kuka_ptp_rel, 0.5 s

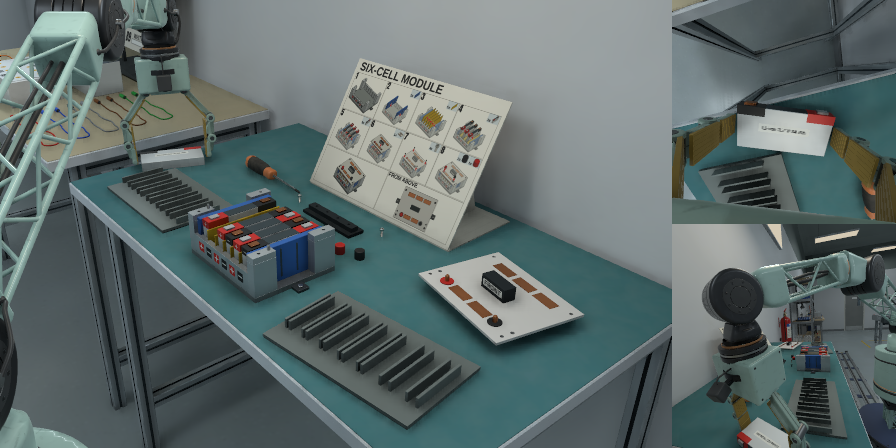R joints 38 65 39 -2 83 -17, 837 -640 15, -13 5 -99, -35 -94 0, 162. Torso joints 10. Camera -680 3 668, 71 -53 -46, -60 -80 0

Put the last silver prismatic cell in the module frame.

PTP_REL {A1 -0.01, A2 -0.33, A3 -0.21, A4 0.00, A5 0.50, A6 -0.01}
GRIP(130.5)
